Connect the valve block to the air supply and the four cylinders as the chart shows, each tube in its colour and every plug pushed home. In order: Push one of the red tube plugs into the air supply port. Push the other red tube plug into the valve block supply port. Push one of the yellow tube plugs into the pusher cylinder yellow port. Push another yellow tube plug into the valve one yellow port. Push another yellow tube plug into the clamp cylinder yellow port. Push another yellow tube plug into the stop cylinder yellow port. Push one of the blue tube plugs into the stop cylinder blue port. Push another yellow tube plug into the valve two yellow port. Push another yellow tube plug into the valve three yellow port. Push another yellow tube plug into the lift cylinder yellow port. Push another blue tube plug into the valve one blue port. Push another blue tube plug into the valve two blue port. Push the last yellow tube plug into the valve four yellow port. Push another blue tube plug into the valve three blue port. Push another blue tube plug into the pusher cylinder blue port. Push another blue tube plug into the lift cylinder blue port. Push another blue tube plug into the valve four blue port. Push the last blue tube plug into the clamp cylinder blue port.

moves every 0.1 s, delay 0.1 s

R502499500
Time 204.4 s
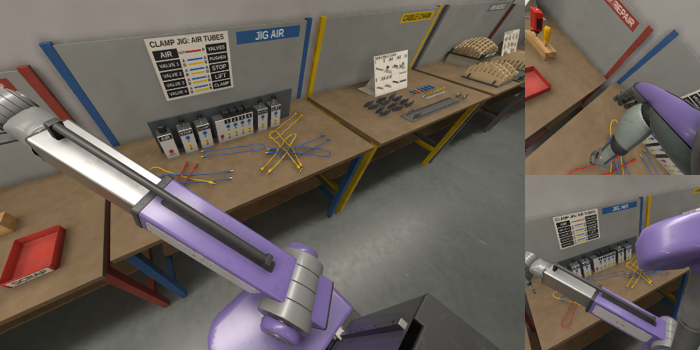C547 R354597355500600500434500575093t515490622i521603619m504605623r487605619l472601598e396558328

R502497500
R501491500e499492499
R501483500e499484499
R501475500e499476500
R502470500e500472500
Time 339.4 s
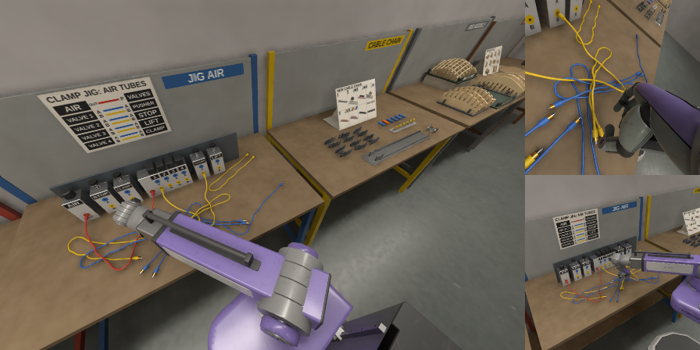C547 R407688342478598496585521548012t518526604i517569605m506536586r491531578l482533570e419632317

hold
hold
hold
hold
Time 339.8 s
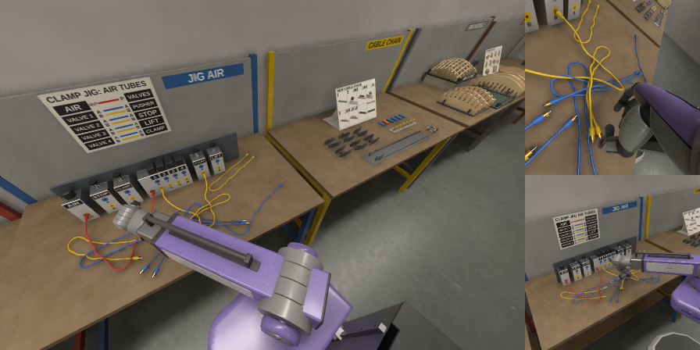C547 R407688341478598496585521548012t518526604i517569605m506536586r491531578l482533570e419632317

B500502500
B501508500
B503517500
B505527500
B506536500
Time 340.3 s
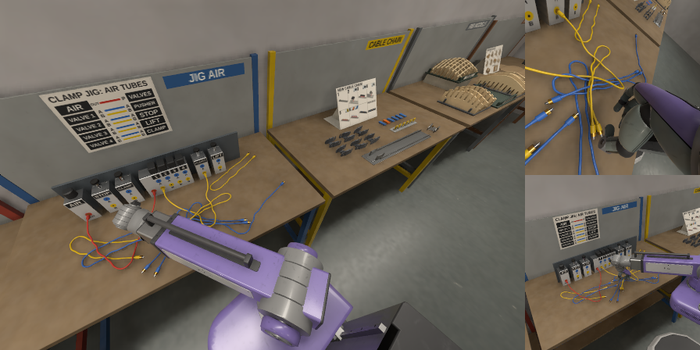C547 R404684342478598496585521548012t518526604i517569605m506536586r491531578l482533570e414628316

B507544500
B508551500
B509557500
B510564500
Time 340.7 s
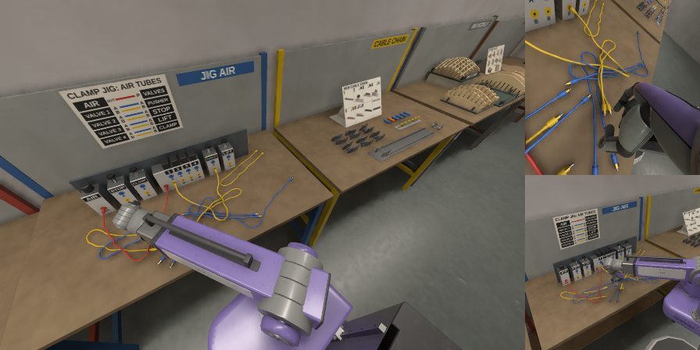C547 R402684337478598496585521548012t518526604i517569605m506536586r491531578l482533570e411627311

B511568499
B512571499
B512573500
B512573500
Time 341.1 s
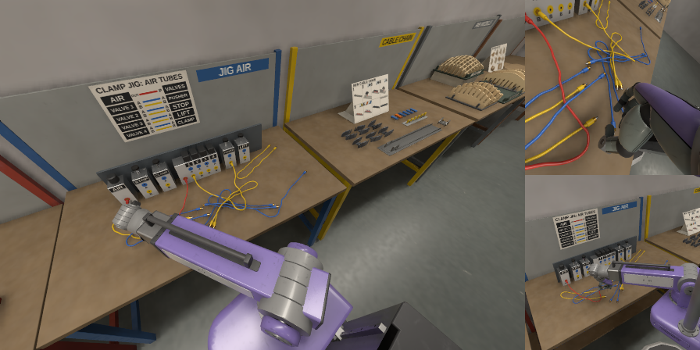C547 R402688339478598496585521548012t518526604i517569605m506536586r491531578l482533570e411632313

B512574500
B512571500
B511568500
B510565500
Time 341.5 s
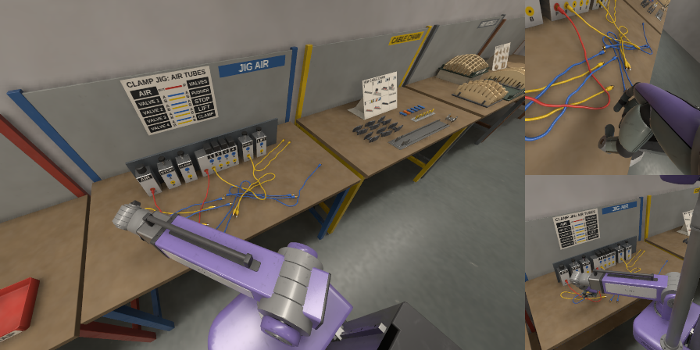C547 R401682342478598496585521548012t518526604i517569605m506536586r491531578l482533570e410625316

B509560500
B509553499
B508544499
B506537500
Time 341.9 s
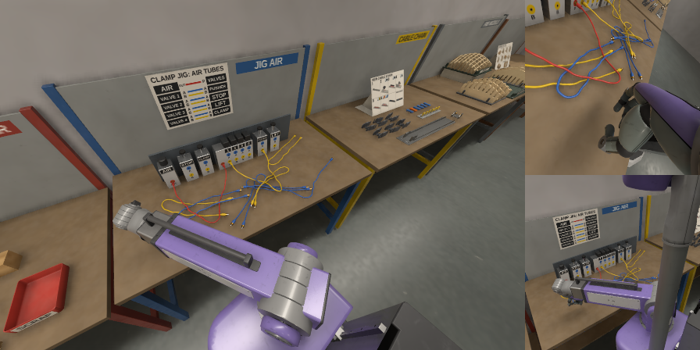C547 R402685340479598496585521548012t518526604i517569605m506536586r491531578l482533570e412629315

B504529500
B503520500
B502510500
hold
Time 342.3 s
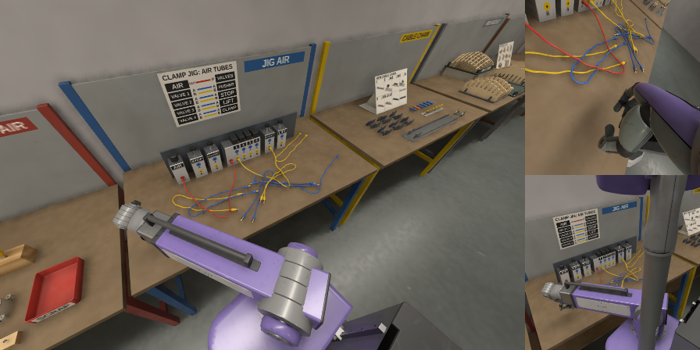C547 R406686342479598496585521548012t518526604i517569605m506536586r491531578l482533570e418629318

hold
hold
hold
R508500506500495500500
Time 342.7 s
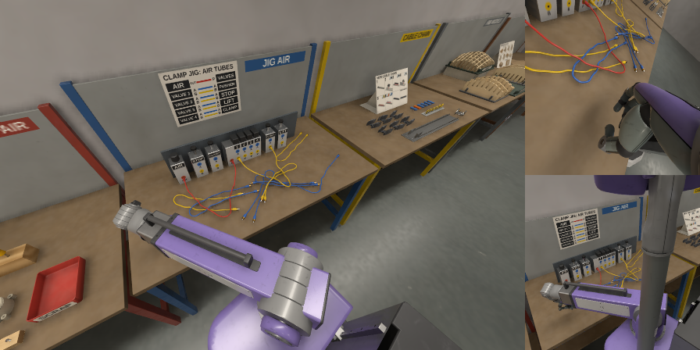C547 R406686343478598496585521548012t518526604i517569605m506536586r491531578l482533570e419630318

R515501514501488499500
R517502527501481499500
R512504538502476498500
R510504548502472498500
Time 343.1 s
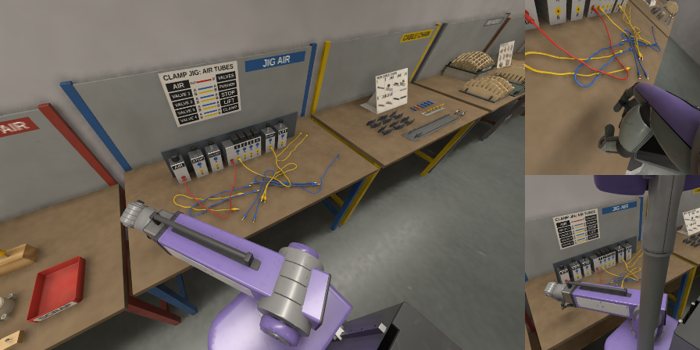C547 R413683347480598493577520561012t518526604i517569605m506536586r491531578l482533570e427626321

R510504553502470498500
R516503558503469499500
R522504560503470499500
R529503559504470500500
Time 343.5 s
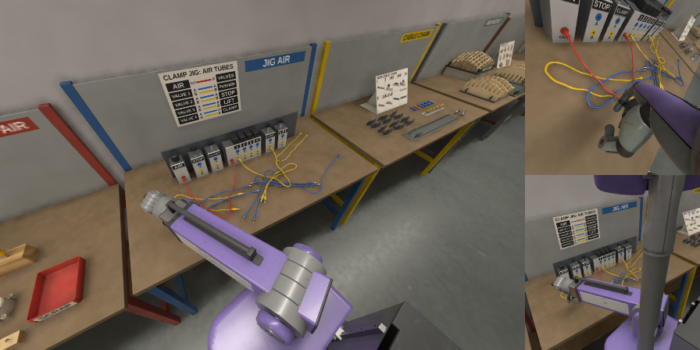C547 R415689369486598489548517586012t518526604i517569605m506536586r491531578l482533570e435632337

R534502556504471500500
R539501551504472500500
R543501548504473500500
R547502543503474500500
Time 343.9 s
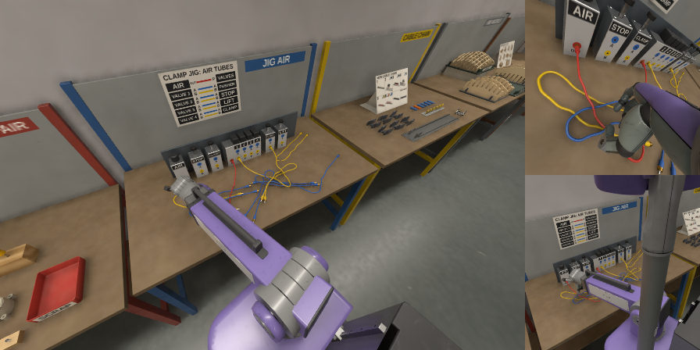C547 R428690389491599488513513598012t518526604i517569605m506536586r491531578l482533570e452634351

R550503540503475500500
R551503537503475501500
R552503535503475501500
R554503532503475501500
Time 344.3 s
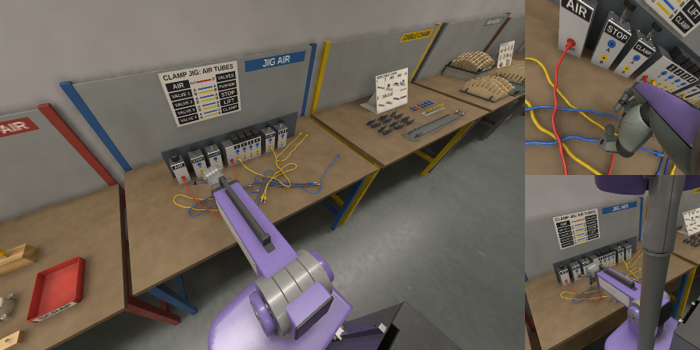C547 R446691404495599488480511597012t518526604i517569605m506536586r491531578l482533570e473635363

R557504529503474501500
R560505522503473501500
R562505516503472501500
R563506507503471501500
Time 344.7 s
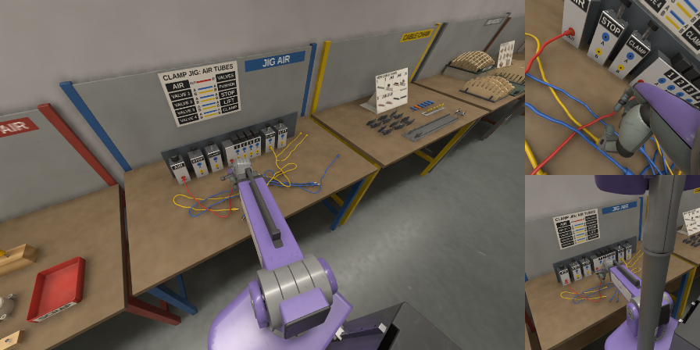C547 R467693414497599490449507585012t518526604i517569605m506536586r491531578l482533570e495638374

R562507499503470501500
R558508487502470502500
R551508480502471502500
R542508482501473502500
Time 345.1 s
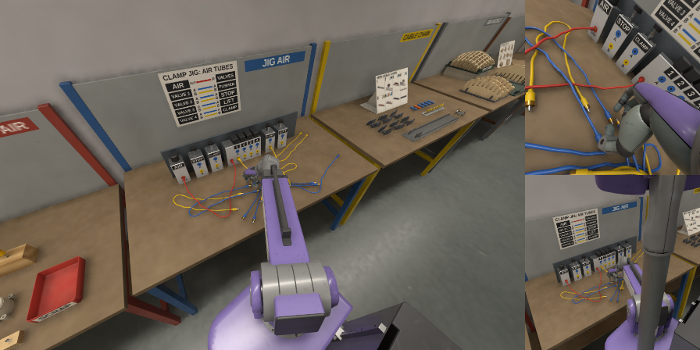C547 R489696413497600493420502561012t518526604i517569605m506536586r491531578l482533570e518641378

R533508490501476501500
R524506499500481500500
R517505504500486500500
R510502504
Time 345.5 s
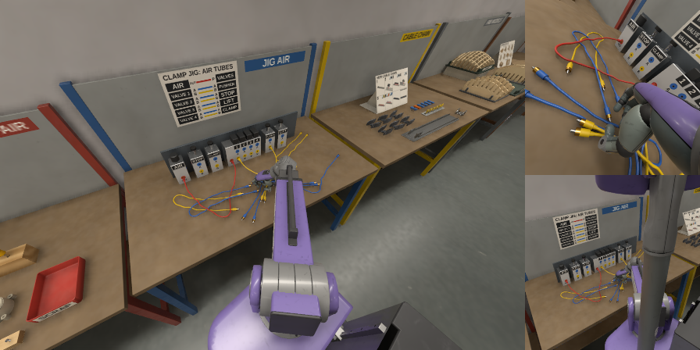C547 R501698410497600494406500535012t518526604i517569605m506536586r491531578l482533570e528644383

R504501502
hold
hold
hold
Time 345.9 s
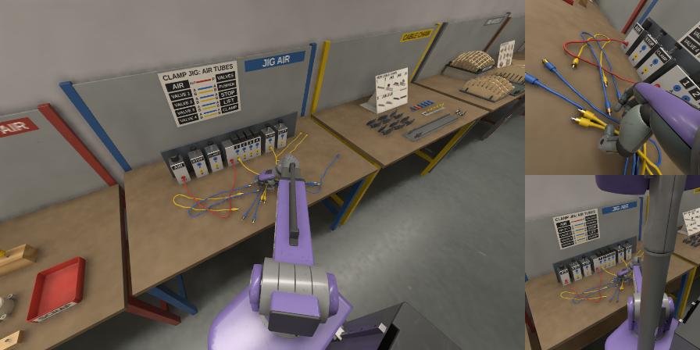C547 R503699410498600494405500532012t518526604i517569605m506536586r491531578l482533570e529644384

hold
R499500500
R498500500
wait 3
R499500498500499500500t500502500i500498500
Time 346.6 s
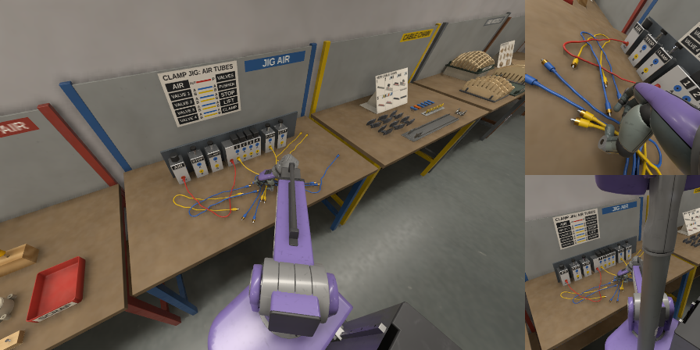C547 R503699411498600494405500532012t518526604i517569605m506536586r491531578l482533570e529644384

R497503493499498498500
R493506486499497497500t500507498i501493497m500499498r500499497l501499499
R489509479498497495500t500502500i500498500m500500501r500500499l501500501
R487511475498496495500t500504498i501495498m500500499r500500498l501500500
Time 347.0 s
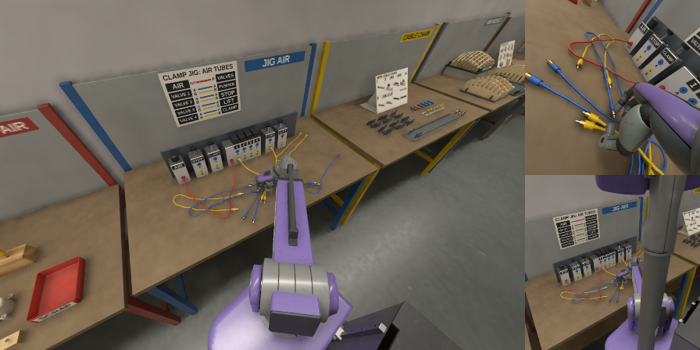C547 R500701406501600492404504529005t518531603i518565604m507535585r491531577l482532570e525645381

R487512474498495494500t500497501i500501501m500501501r500500501l500501501
R488513474499495494500t500499501i500501501
R490514479499496495500l500500501
R493516485
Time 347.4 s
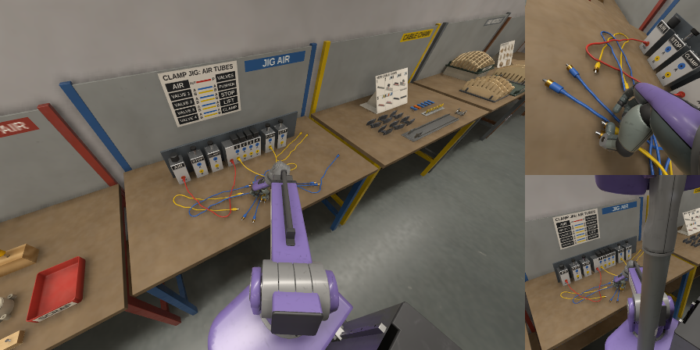C547 R496706397509599491403511523007t518529604i518566605m507536586r491531579l481533570e519647374

R497514493
R499511496
R500507498r500500499
hold
